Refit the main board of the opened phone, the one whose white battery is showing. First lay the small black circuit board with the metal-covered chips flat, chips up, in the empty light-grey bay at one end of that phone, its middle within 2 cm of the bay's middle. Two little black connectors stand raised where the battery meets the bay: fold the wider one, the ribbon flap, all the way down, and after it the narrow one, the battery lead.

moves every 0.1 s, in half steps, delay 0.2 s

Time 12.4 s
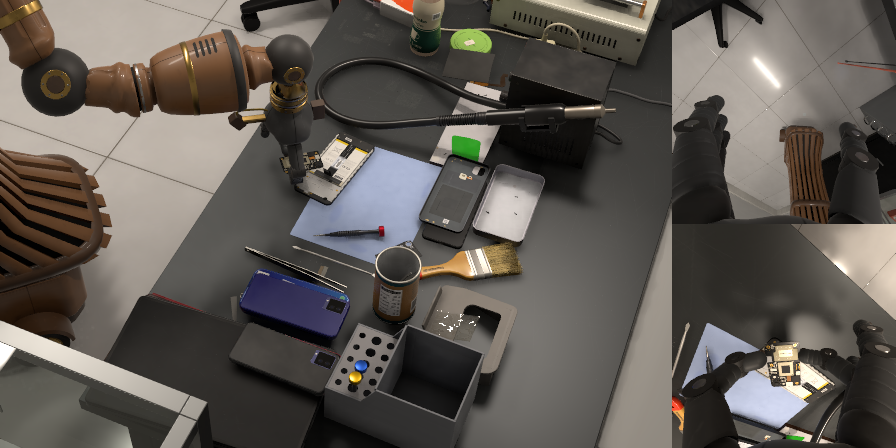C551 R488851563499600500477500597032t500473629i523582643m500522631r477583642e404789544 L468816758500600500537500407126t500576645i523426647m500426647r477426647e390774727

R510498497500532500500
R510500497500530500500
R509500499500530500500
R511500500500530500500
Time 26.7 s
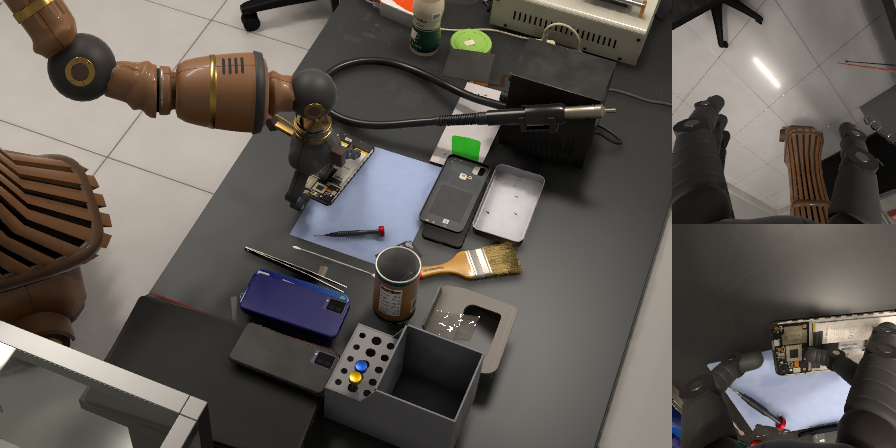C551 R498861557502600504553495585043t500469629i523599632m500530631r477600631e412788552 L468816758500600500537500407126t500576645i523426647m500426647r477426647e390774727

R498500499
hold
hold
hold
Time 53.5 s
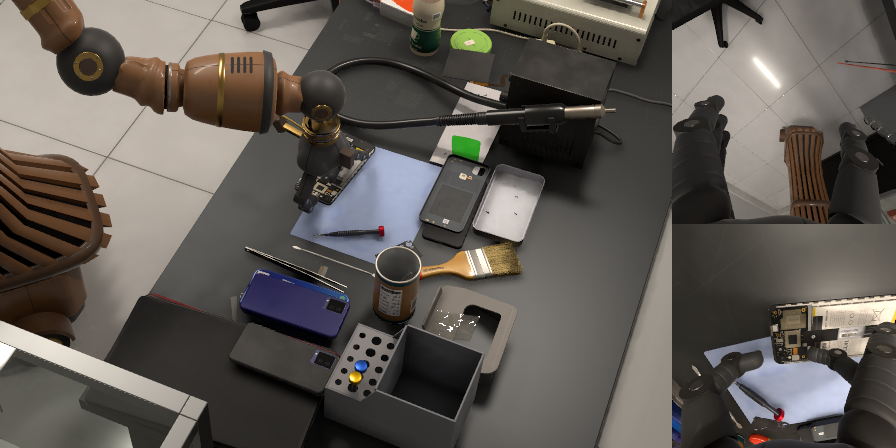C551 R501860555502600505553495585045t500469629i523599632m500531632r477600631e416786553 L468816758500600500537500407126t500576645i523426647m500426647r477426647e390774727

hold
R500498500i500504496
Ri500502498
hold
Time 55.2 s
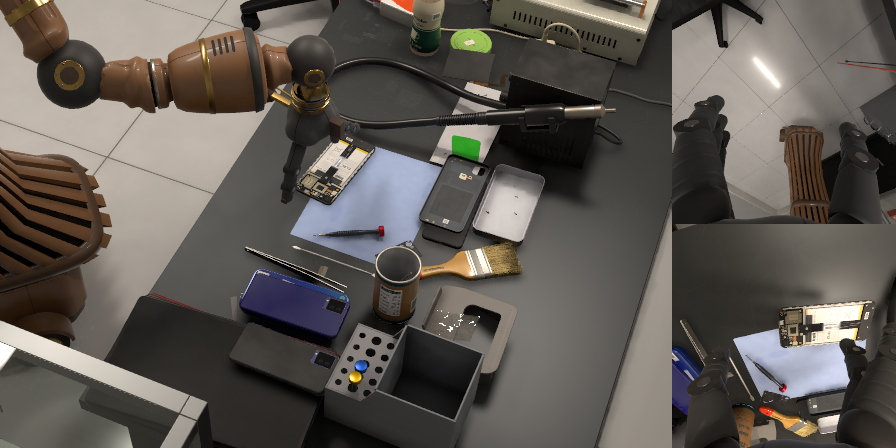C551 R496843556502600503553497585126t500425645i523602629m500573647r477600631e410783543 L468816758500600500537500407126t500576645i523426647m500426647r477426647e390774727

R479464504
R481464505r500503497
R481466505499500502500
R481466503
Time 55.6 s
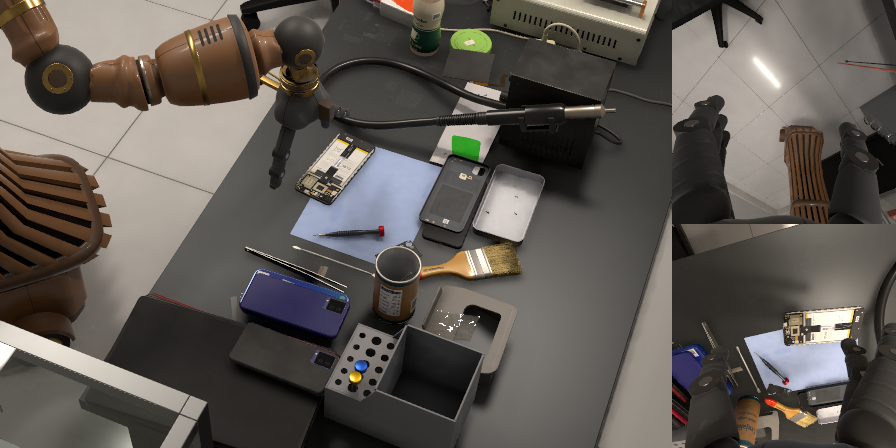C551 R492835557501600503553497585126t500424645i523602629m500574647r477601631e407780537 L468816758500600500537500407126t500576645i523426647m500426647r477426647e390774727

R479468504
R480470502
R481474503499500502500
R481474503
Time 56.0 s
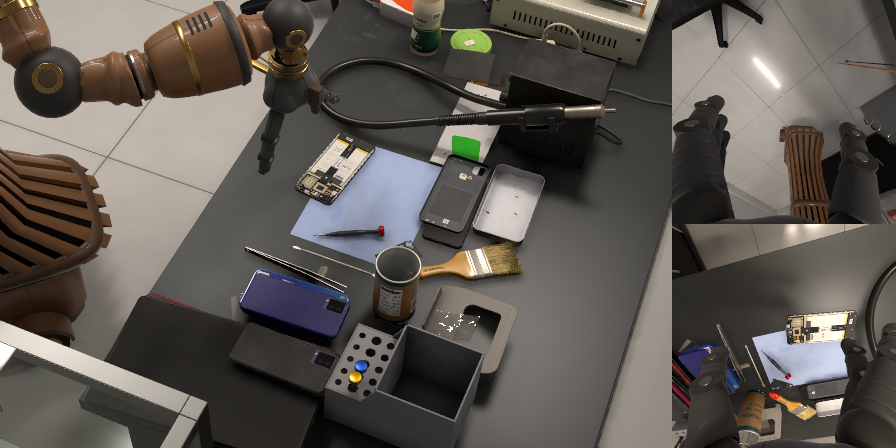C551 R488828558501600502553498585126t500424645i523602629m500574647r477600631e406776531 L468816758500600500537500407126t500576645i523426647m500426647r477426647e390774727

R484476502
R486480503
R486482503
R486486503499500502500
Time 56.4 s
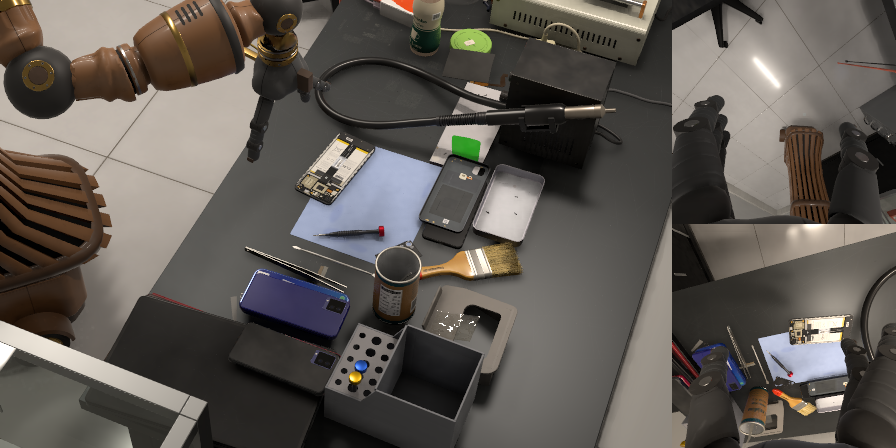C551 R484822559500600501553499585126t500424645i523602629m500574647r477600631e404771526 L468816758500600500537500407126t500576645i523426647m500426647r477426647e390774727

R488488502
R491490501
R496492500
R497494501498500499500
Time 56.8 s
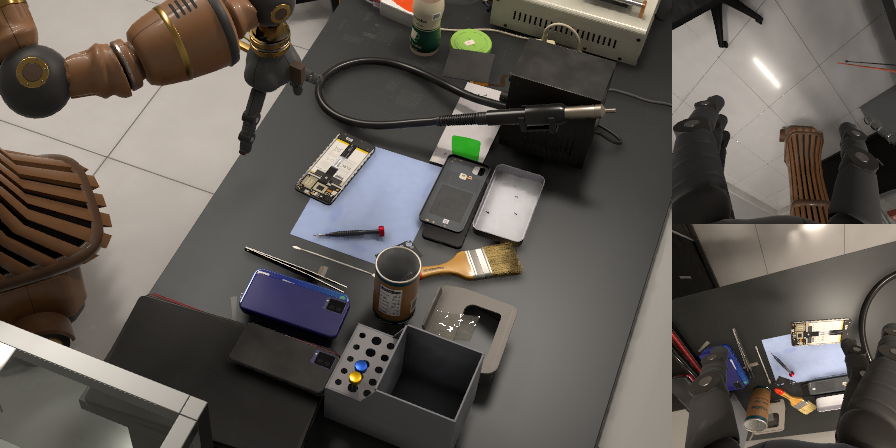C551 R481819560500600501553499585126t500424645i523602629m500574647r477600631e403768523 L468816758500600500537500407126t500576645i523426647m500426647r477426647e390774727

hold
hold
hold
hold
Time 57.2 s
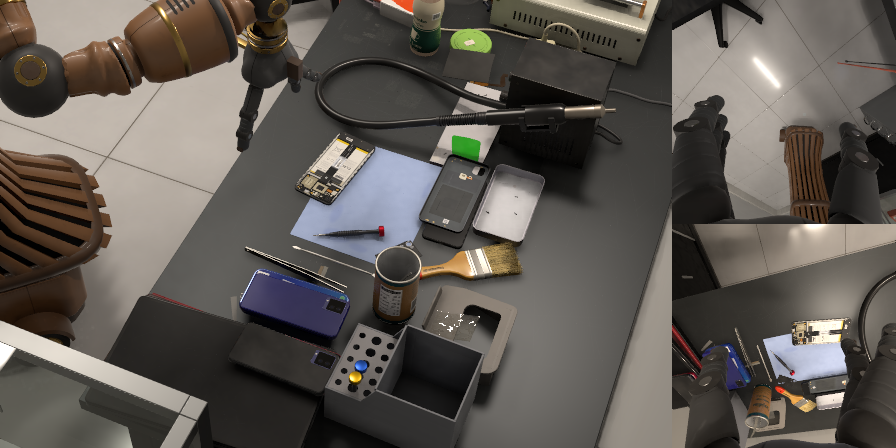C551 R480818560500600500553500585126t500424645i523602629m500574647r477600631e403767522 L468816758500600500537500407126t500576645i523426647m500426647r477426647e390774727

hold
hold
hold
hold
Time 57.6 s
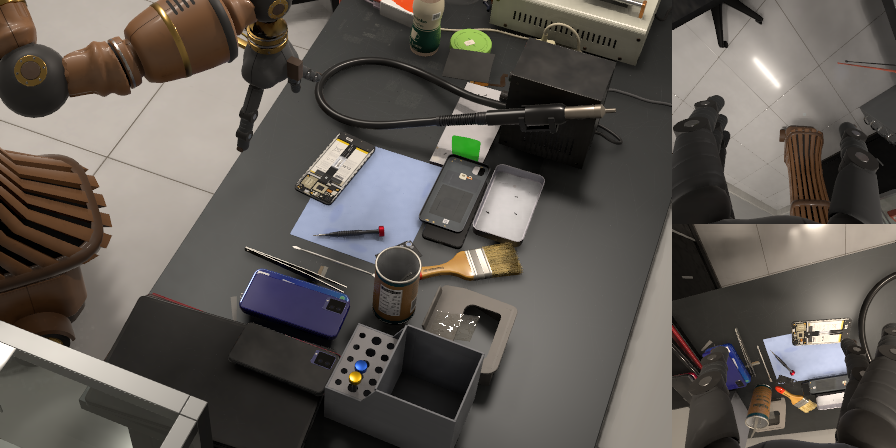C551 R480818560500600500553500585126t500424645i523602629m500574647r477600631e403767522 L468816758500600500537500407126t500576645i523426647m500426647r477426647e390774727

hold
hold
hold
hold
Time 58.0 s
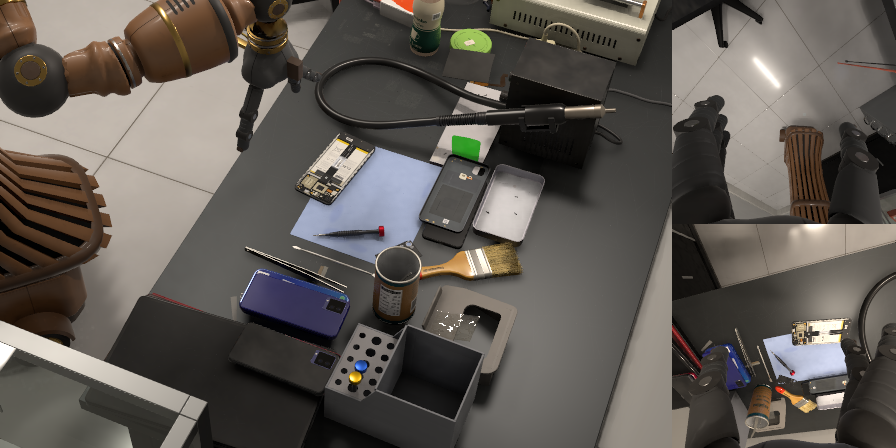C551 R480818560500600500553500585126t500424645i523602629m500574647r477600631e403767522 L468816758500600500537500407126t500576645i523426647m500426647r477426647e390774727

done
